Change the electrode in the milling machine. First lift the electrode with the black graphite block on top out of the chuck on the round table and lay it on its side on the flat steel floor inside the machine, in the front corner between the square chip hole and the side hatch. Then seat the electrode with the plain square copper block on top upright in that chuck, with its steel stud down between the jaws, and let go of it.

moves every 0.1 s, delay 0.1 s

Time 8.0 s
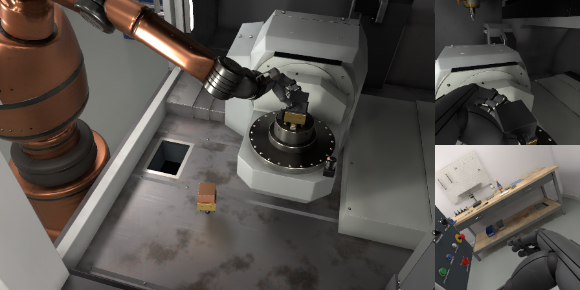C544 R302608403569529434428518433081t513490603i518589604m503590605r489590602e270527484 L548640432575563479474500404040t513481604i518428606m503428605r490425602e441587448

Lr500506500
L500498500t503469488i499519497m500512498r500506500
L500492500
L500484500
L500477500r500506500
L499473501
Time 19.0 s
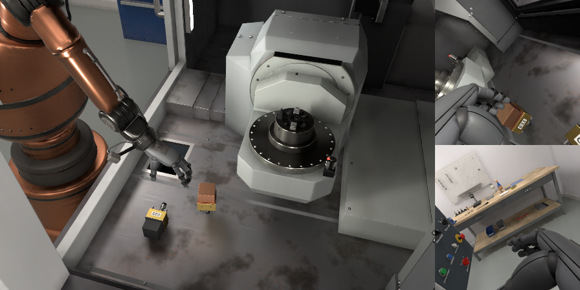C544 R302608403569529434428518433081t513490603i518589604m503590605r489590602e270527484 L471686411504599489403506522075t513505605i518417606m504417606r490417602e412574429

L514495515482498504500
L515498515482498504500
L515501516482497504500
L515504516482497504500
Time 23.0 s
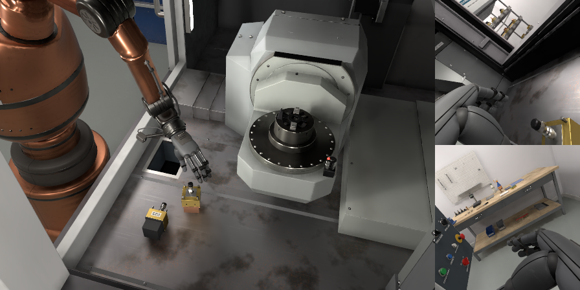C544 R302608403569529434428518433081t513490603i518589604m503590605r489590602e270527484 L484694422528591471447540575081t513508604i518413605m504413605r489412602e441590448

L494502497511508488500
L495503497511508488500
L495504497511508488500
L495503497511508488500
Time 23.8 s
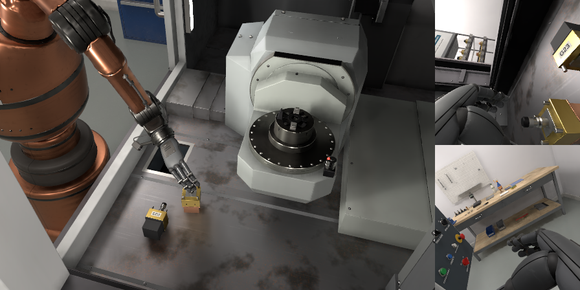C544 R302608403569529434428518433081t513490603i518589604m503590605r489590602e270527484 L481697420557582491481524595081t513508604i518413605m504413605r489412602e429593437

L495505498511508488500
L496505500511508488500
L496505499511507488500
L496504499509506490500
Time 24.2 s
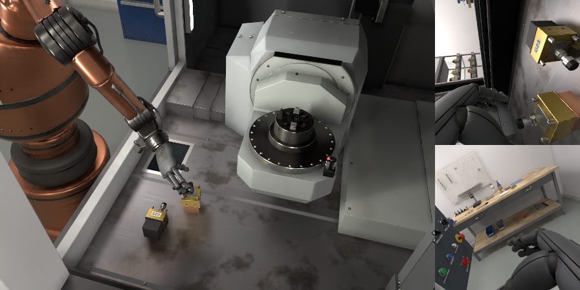C544 R302608403569529434428518433081t513490603i518589604m503590605r489590602e270527484 L479699420570571496496509599081t513508604i518413605m504413605r489412602e422597432

L496503500507505492500
L498502500504503495500
hold
hold
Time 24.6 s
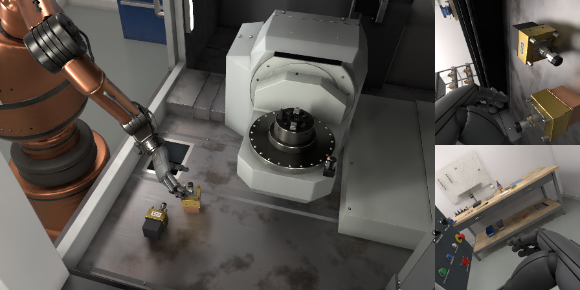C544 R302608403569529434428518433081t513490603i518589604m503590605r489590602e270527484 L478700420577564498503500600081t513508604i518413605m504413605r489412602e417601429

hold
L502507501
L503515501
L504520501
L504521500
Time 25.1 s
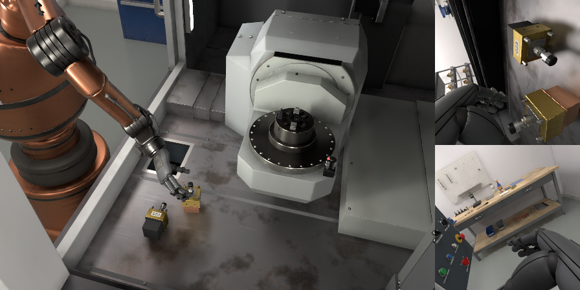C544 R302608403569529434428518433081t513490603i518589604m503590605r489590602e270527484 L479703420577564498503500600081t513508604i518413605m504413605r489412602e418604430

L504521501500499500500
L504521501
L504519500
L503515500
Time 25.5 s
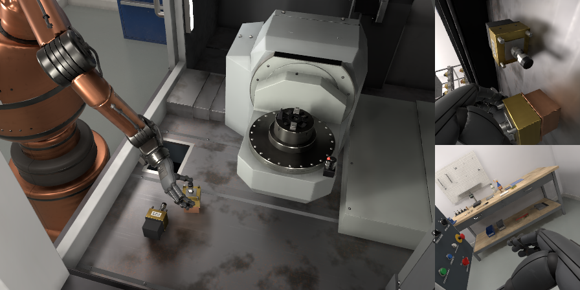C544 R302608403569529434428518433081t513490603i518589604m503590605r489590602e270527484 L481713420577564498502500600081t513508604i518413605m504413605r489412602e419613433

L502508501
hold
hold
Lt500493501i500506501m500505500r500505500
Lt500492501i500507501
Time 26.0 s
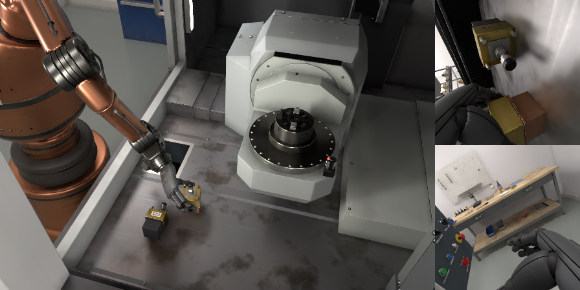C544 R302608403569529434428518433081t513490603i518589604m503590605r489590602e270527484 L482717420577564498502500600081t513508604i518413605m504413605r489412602e419617435

Lm500505500r500504500
Lt500496500i500504500m500505500r500505500
Lt500496500i500504500m500505500
Li500504500m500505500r500505500
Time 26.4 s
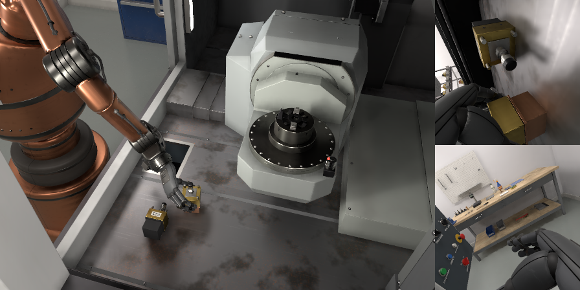C544 R302608403569529434428518433081t513490603i518589604m503590605r489590602e270527484 L482717420577564498502500600068t513500605i518421606m504419605r490418602e419617435

Lt500496500i500504500m500505500r500505500
Lt500496500i500504500m500505500r500505500
Lt500496500i500504500m500505500r500505500
Lt500496500i500504500m500505500r500505500
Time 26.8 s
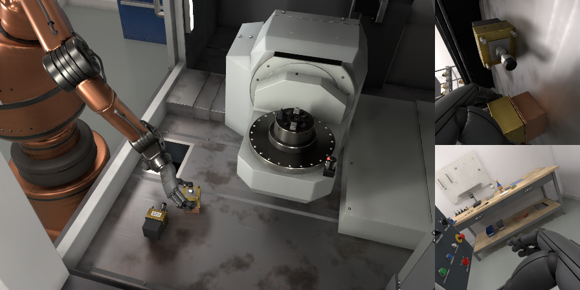C544 R302608403569529434428518433081t513490603i518589604m503590605r489590602e270527484 L482717420577564498502500600058t513496605i518426606m504426605r490424602e419617435

Lt500496500i500499500m499500500r500505500
Lr500501500
Lt500496500m500499500r500499500
L500500501t500496500
Lt500496500i500499500
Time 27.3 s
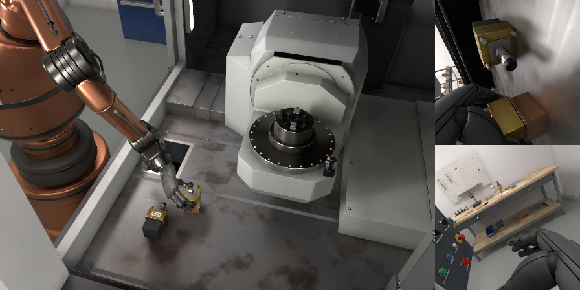C544 R302608403569529434428518433081t513490603i518589604m503590605r489590602e270527484 L482717420577564498502500600051t513490605i518426606m503426606r489427602e419617435

Lt500496500
hold
Lt500490498i500506500m500504499r500502500
Lt501478495i500514500m500508499r500504500
Lt503468490i499519498m500511498r500506500
hold
Lt503468489i499519497m500513498
Lr501506500
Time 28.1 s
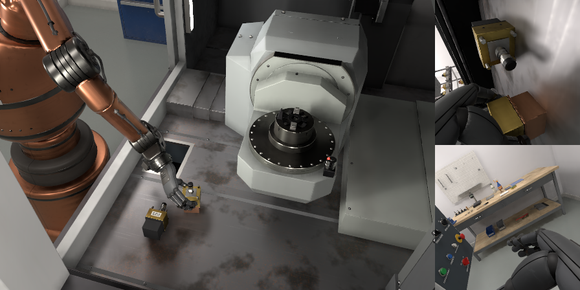C544 R302608403569529434428518433081t513490603i518589604m503590605r489590602e270527484 L482717420577564498502500600045t513485604i517428606m503427605r489427602e419617435

L500497500500499503500
L501493500500498507500
L502491501500497512500
L503490501499496515500
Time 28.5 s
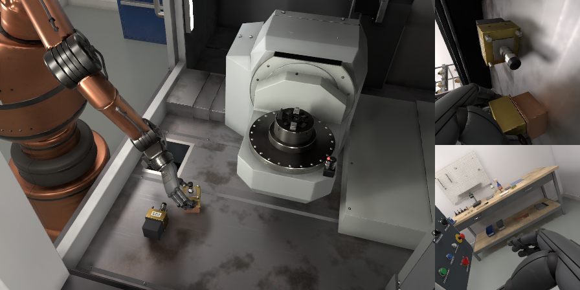C544 R303608403569530434428518433081t513490603i518589604m503590605r489590602e270527484 L482716420571570500500499600045t515486604i517428605m503428605r490428602e421614435

L503491501498495517500
L503492500498495518500t497467489i500519498m500511498r500505499
L503492501498494518500
L503493501498493517500
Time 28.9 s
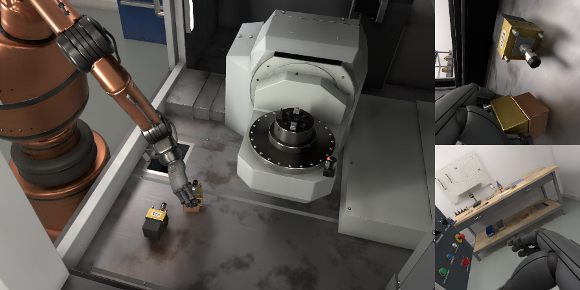C544 R303608403569529434428518433081t513490603i518589604m503590605r489590602e270527484 L483715420551586503493500600045t516486605i517428605m503428605r490429602e429606438

L503493501498493517500
L502494501497493517500
L503494501496493516500
L503495501496492516500
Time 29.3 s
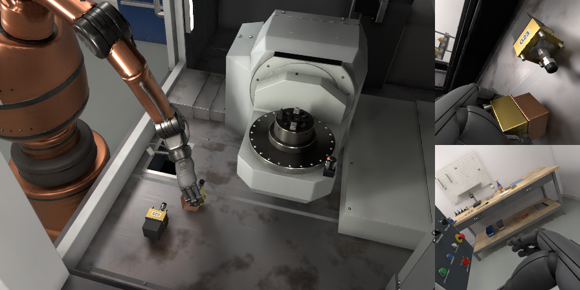C544 R303608403569529434428518433081t513490603i518589604m503590605r489590602e270527484 L484715421527596504482500598045t515486605i517428605m503428605r490429602e437601445

L503495502496491516500t498467489
L502496502495491516500
L503497502495491516500
L502497502494491516500
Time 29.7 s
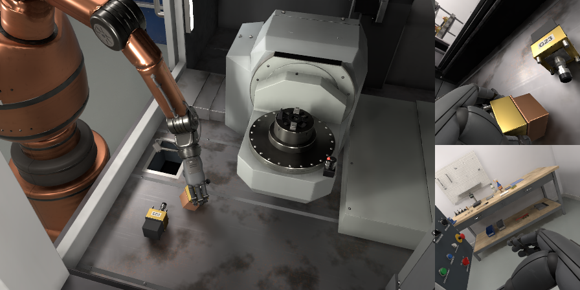C544 R303608403569529434428518433081t513490603i518589604m503590605r489590602e270527484 L485715422502600500469501595045t513486605i517428605m503428605r490428602e445601453

L502498502494490515500
L502499503494490514500
L503496503493490514500
L503496503492490514500
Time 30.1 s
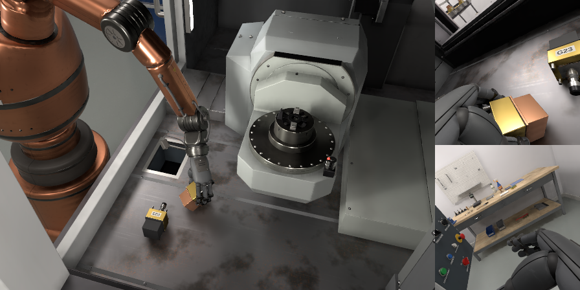C544 R303608403569529434428518433081t513490603i518589604m503590605r489590602e270527484 L485716422480598490456501590045t511486604i517429605m503428605r490427602e448605460

L503497503492489513500
L503498504492489512500
L502499503491489512500t504466489i501517498r500506500
L502499503490489512500
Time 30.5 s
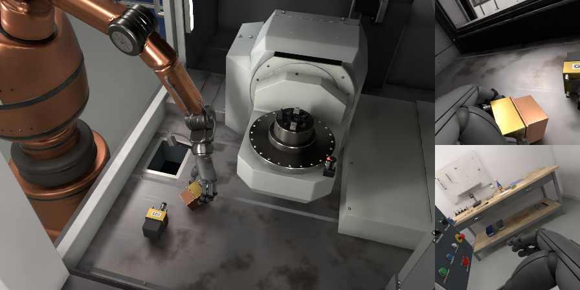C544 R303608403569530434428518433081t513490603i518589604m503590605r489590602e270527484 L486716423464590474442501581045t509486604i517429605m503428605r490427602e450612466

L502499504491488511500t506466489
L502498504492487509500
L500497503493485506500
L500497503496483503500
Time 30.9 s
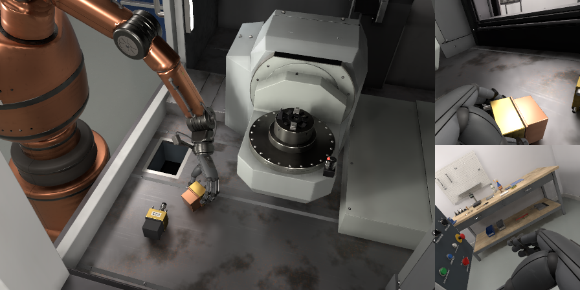C544 R303608403569530434428518433081t513490603i518589604m503590605r489590602e270527484 L486717424458579455427500569045t509486604i517429606m503428605r489427602e450618471

L500496503498482502500t507466489r500506500
L499496503499482501500
L499496503500482499500t508466489
L499496503500482499500
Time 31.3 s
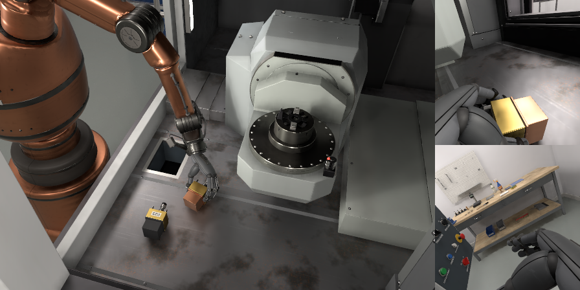C544 R303608403569529434428518433081t513490603i518589604m503590605r489590602e270527484 L486718424470576443411500546045t509486604i518429606m503428605r489427602e452614473

L499497503500484500500
L499500502500487500500
L499500502500492500500
hold
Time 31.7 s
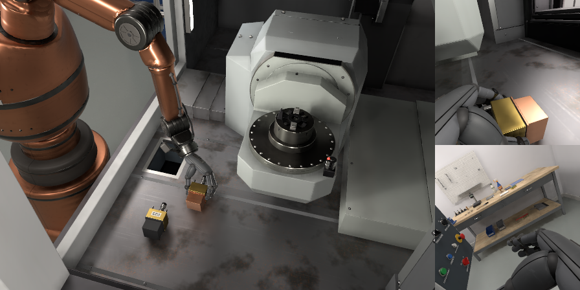C544 R303608403569530434428518433081t513490603i518589604m503590605r489590602e270527484 L487719425484577438403500525045t511486605i518429606m503428605r489427602e452612472

Lt508466489
hold
hold
L500499500t503482496i500509499m500506499r500502500
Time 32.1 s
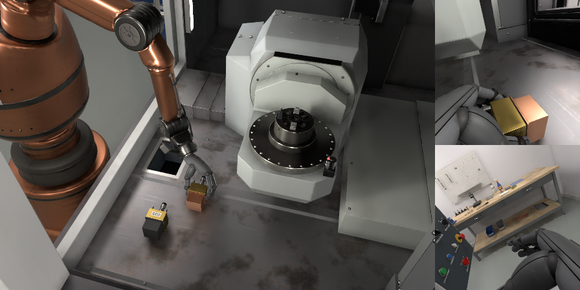C544 R303608403569530434428518433081t513490603i518589604m503590605r489590602e270527484 L486719425484577438403500524045t512486605i518429606m503428606r489428602e452612471

Lt499500500i500501500m500499500r500499500
Lt499502500i500498500m500497500r500497500
Lt500503500i500496500m500496500r500495500
Lt501514499i500489500m500490500r500490500
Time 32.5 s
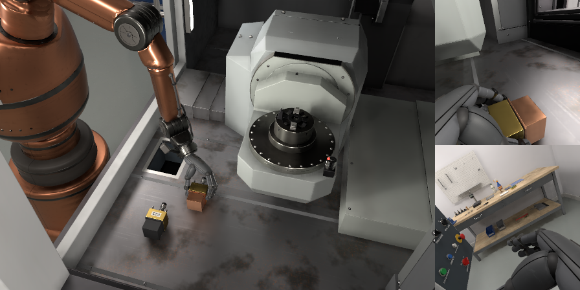C544 R302608403569529434428518433081t513490603i518589604m503590605r489590602e270527484 L487718425485576437403500524050t511489605i518427605m503426606r488426602e452612471

Lt502524498i500486500m500485500r501488500
Lt501517499i500491500m501489500
Lt501507499m501497499
Lt500499500
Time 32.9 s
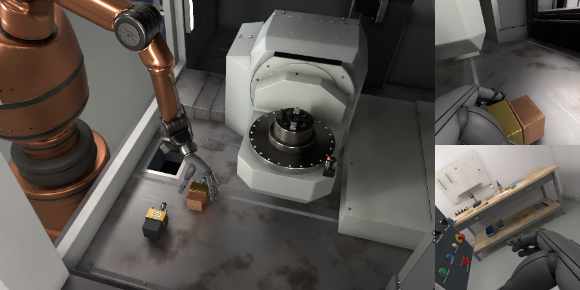C544 R302608403569529434428518433081t513490603i518589604m503590605r489590602e270527484 L487718425484576437403500524081t512510603i518413605m503412606r489414603e452612471

Lt500498501
hold
hold
L499496499505500498500
L499491498510500497500
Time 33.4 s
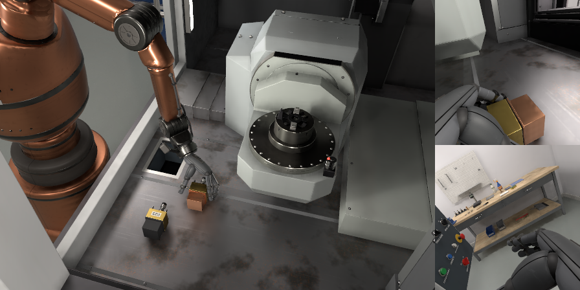C544 R302608403569529434428518433081t513490603i518589604m503590605r489590602e270527484 L486719425485577438403500524080t513508604i518415606m503414605r489413602e452612471

L499489496513500496500
L499489496515500496500
L499490495516501496500
L499492495517501495500
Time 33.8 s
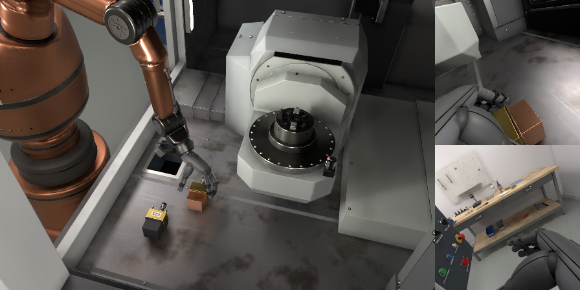C544 R302608403569529434428518433081t513490603i518589604m503590605r489590602e270527484 L486714424489589455403501524080t513507604i518415606m503414605r489413602e450603463

L499493496517501495500
L499494496517500496500
L499495496517500496500
L499496495517501495500
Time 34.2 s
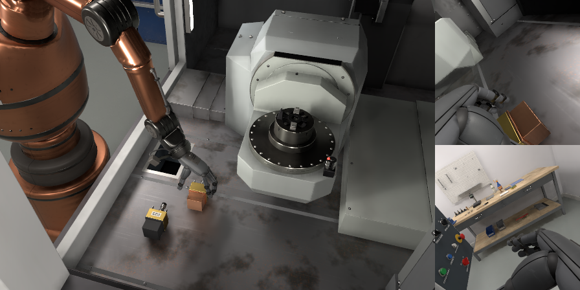C544 R302608403569529434428518433081t513490603i518589604m503590605r489590602e270527484 L486712423495598479403500525080t513507604i518415606m503414605r489413602e442596450

L499497495517501495500
L499498496517500495500
L500498496516500495500
L500498496516500495500
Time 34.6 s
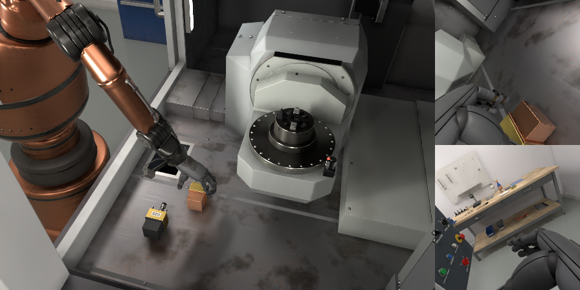C544 R302608403569529434428518433081t513490603i518589604m503590605r489590602e270527484 L485711421501600504404500526080t513507604i518415606m503414605r489413602e427597435

L499499496517500495500
L499499495517501495500
L499499494516501495500
L499500495516500495500
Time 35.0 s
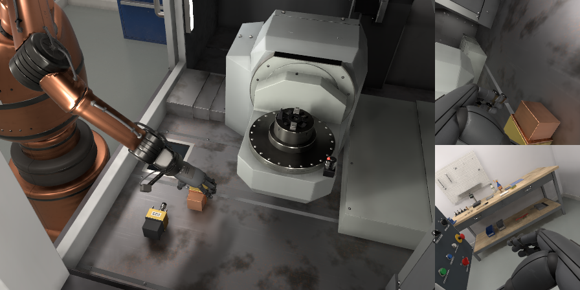C544 R302608403569529434428518433081t513490603i518589604m503590605r489590602e270527484 L485710420508595529404500527080t513507604i518415606m503414605r489413602e407610427

L499500496514500495500
L499500498511501496500
L500500499506501498500
hold
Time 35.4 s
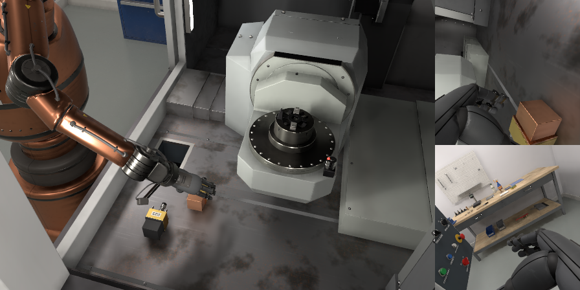C544 R302608403569529434428518433081t513490603i518589604m503590605r489590602e270527484 L484711418514588546404500528080t513507604i518415606m503414605r489413602e397623428

hold
hold
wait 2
L500508500500498500500
L499517499500497500500
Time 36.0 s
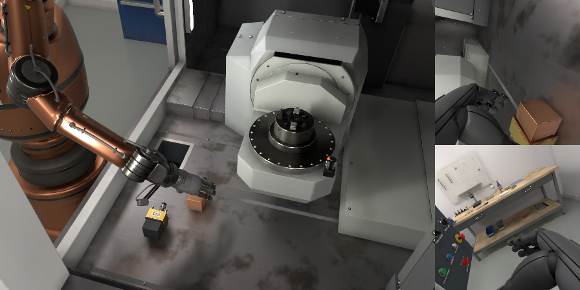C544 R302608403569529434428518433081t513490603i518589604m503590605r489590602e270527484 L485711419514588546404500528080t513507604i518415606m503414605r489413602e397624428

L498521500500497500500
L499518500500497500500
L499510500
L499503500
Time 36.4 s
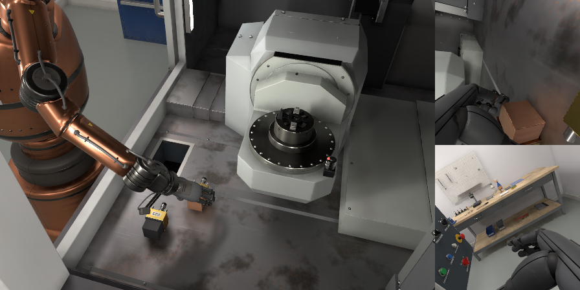C544 R302608403569529434428518433081t513490603i518589604m503590605r489590602e270527484 L484719418511587547403500523080t513507604i518415606m503414605r489413602e400632433

hold
hold
Lt500494500i500502499m500506500r500504500
hold
Lt500495500i500501499m500506500r500504500
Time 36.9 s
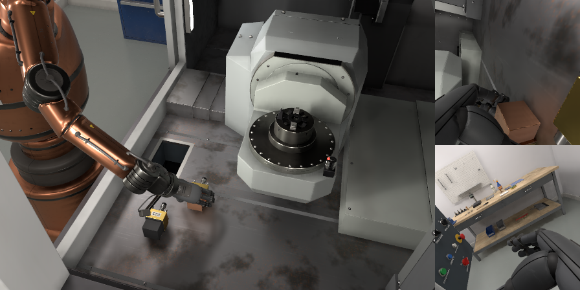C544 R302608403569529434428518433081t513490603i518589604m503590605r489590602e270527484 L484719418511588547403500523077t513506604i518416606m503416605r489414602e400632434

Lt500495500i500498499m500506501r500504500
Lt500495500i500497498m500505500r500504500
Lt500495500i500494498m500505500r500504500
Lt500495500i500492498m500505500r500504500
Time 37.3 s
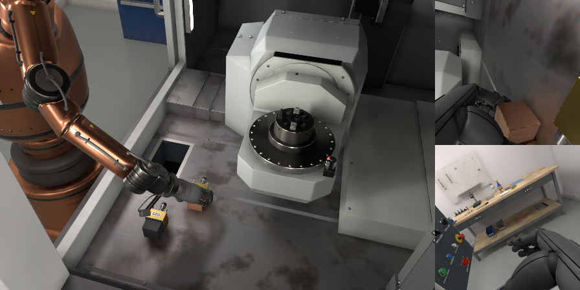C544 R302608403569529434428518433081t513490603i518589604m503590605r489590602e270527484 L484719418511588547403500523064t513499604i517421607m503424605r490420602e400632434

Lt500495500m500505500r500504500
Lt500495500m500505500r500504500
Lt500495500m500505500r500504500
Lt500496500m499500500r500505500
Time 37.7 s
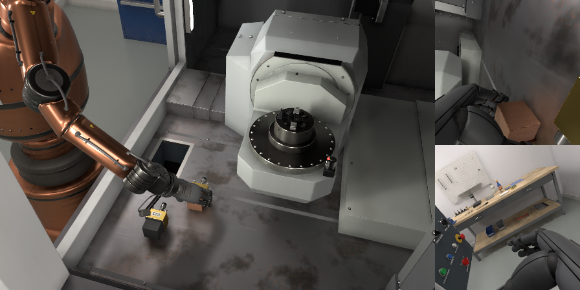C544 R302608403569529434428518433081t513490603i518589604m503590605r489590602e270527484 L484719418511588547403500523059t513493604i517413605m504429605r490425602e400632434

Lt500496500m500499500
Lt500496500r500499500
hold
Lt500497500
Lt500497500
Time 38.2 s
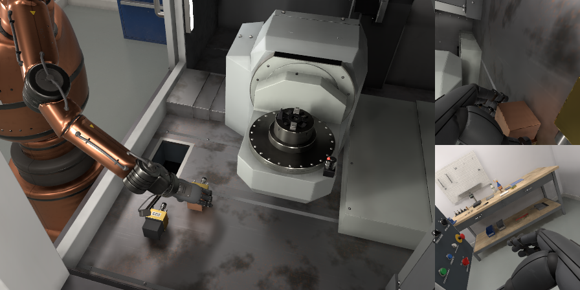C544 R302608403569529434428518433081t513490603i518589604m503590605r489590602e270527484 L484719418511588547403500523053t513486604i517413605m504429605r490426602e400632434

hold
Lt500502500
Lt500489498i500508502m500504499r500501500
Lt502477494i500515503m500508499r500503500
Lt503469489i500520503m500511498r500505500
Lt503472490
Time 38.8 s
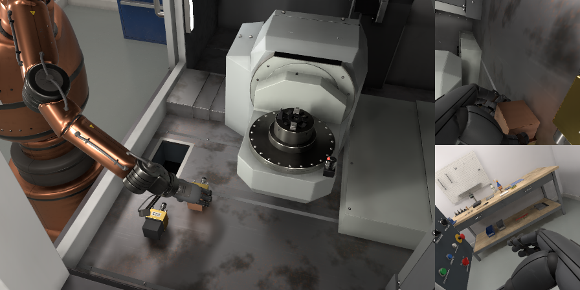C544 R302608403569529434428518433081t513490603i518589604m503590605r489590602e270527484 L484719418511587547403500523042t513481604i517424607m503429605r489426602e400632434

Lt502472490i500510500m500516497r501506500
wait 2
Lt501472489i499507500
hold
L501498501497500500500
